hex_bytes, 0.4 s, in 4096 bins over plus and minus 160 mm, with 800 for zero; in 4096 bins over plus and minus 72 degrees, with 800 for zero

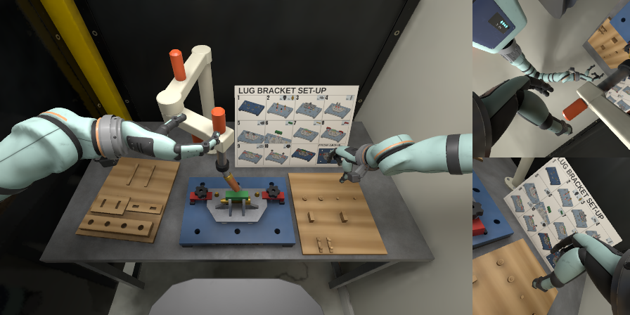R 295 528 374, 0 100 0, -26 0 96, 40, tips 13 3 105, 12 75 105, 5 36 62. L -69 269 280, 63 18 76, -77 0 64, 70, tips 13 2 105, 20 -81 105, 5 -81 105. Base. Head 0 50. Camera 690, 0 78 62, 100 0 0

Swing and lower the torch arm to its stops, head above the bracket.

80080080080080080081B8008008008008008008008008007FC7FF7888008008001EA800800800800800800800800800800800800800800
